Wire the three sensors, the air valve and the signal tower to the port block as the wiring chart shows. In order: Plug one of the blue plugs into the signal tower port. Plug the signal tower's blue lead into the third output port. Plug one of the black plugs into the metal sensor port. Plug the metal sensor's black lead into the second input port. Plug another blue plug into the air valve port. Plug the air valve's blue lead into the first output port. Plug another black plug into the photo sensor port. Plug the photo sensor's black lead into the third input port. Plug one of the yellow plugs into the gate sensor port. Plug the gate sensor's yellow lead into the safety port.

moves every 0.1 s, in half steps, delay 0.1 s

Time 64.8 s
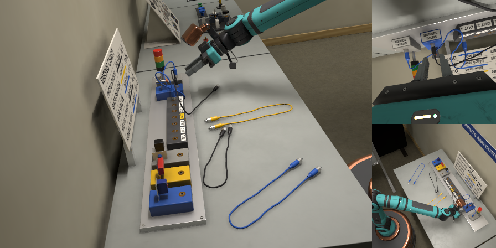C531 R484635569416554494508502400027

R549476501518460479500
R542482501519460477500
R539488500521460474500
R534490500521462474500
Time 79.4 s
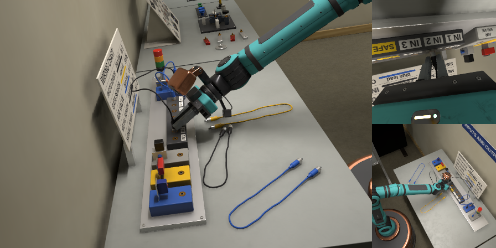C531 R471644491418549470534500406028

hold
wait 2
R514486503499500502500
R528476506
R555458506
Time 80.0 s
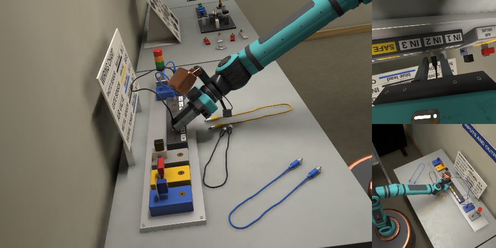C531 R472643491418549470534499406028

R580448502499498502500
R597444487496488499500
R604446473494476493500
R597454457490466488500
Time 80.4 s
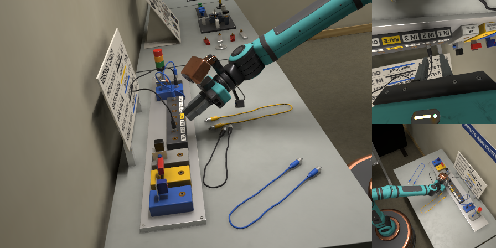C531 R485635490419548466538498408028

R591464451489460483500
R584472448489456477500
R579478448493456474500
R573484448494458470500
